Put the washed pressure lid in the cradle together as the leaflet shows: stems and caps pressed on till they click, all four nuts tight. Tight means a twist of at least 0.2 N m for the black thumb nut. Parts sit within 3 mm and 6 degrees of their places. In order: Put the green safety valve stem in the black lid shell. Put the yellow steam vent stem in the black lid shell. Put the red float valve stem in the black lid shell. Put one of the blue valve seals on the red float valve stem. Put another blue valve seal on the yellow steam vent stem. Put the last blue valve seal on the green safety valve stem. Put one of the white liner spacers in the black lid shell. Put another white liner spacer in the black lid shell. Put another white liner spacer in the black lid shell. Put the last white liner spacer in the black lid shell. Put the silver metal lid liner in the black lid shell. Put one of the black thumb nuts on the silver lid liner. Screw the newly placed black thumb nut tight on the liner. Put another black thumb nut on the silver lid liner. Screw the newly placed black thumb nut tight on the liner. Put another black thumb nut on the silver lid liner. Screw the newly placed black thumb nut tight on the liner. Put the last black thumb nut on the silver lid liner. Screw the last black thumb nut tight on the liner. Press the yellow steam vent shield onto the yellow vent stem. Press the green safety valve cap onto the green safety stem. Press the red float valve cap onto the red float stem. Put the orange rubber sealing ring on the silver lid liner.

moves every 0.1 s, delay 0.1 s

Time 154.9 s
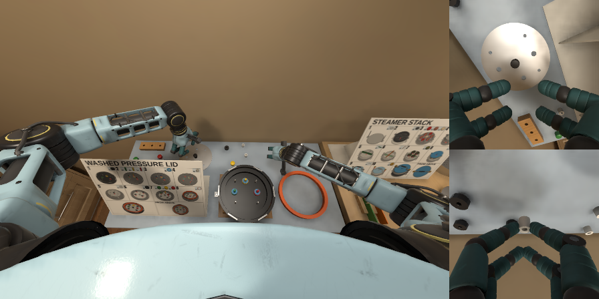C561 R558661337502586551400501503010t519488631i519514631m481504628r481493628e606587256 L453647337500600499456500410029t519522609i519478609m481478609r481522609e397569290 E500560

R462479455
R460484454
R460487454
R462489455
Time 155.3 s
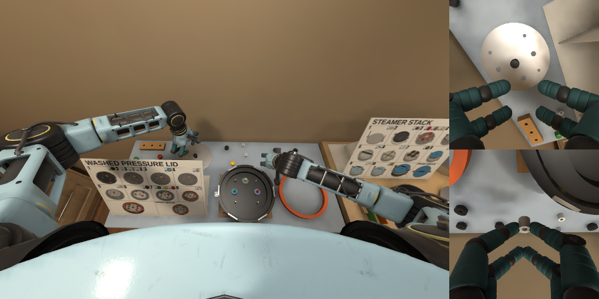C561 R547653325502586551400501503010t519488631i519514631m481504628r481493628e606588253 L453647337500600500456500410029t519522609i519478609m481478609r481522609e397569290 E500560

R465492457e487515496
R473497466
R480502476
R489504486
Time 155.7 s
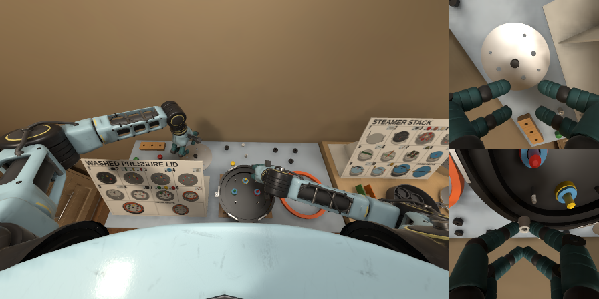C561 R533650309502586552400501503010t519488631i519514631m481504628r481493628e603593251 L453647337500600500456500410029t519522609i519478609m481478609r481522609e397569290 E500560

hold
hold
hold
hold
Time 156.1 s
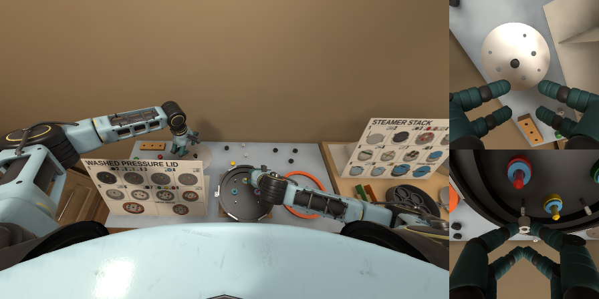C561 R530651305502586551400501503010t519488631i519514631m481504628r481493628e601595251 L453647337500600500456500410029t519522609i519478609m481478609r481522609e397569290 E500560

R501502498
R501505498
R501508498
R501511498
R500512498
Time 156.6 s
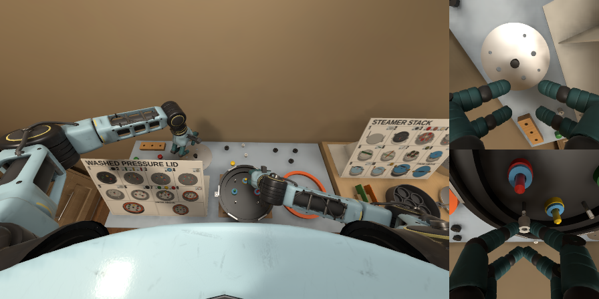C561 R531653305502586551400501503010t519488631i519514631m481504628r481493628e601595250 L453647337500600500456500410029t519522609i519478609m481478609r481522609e397569290 E500560

R500513498
R500513499
R501513499
R501512499
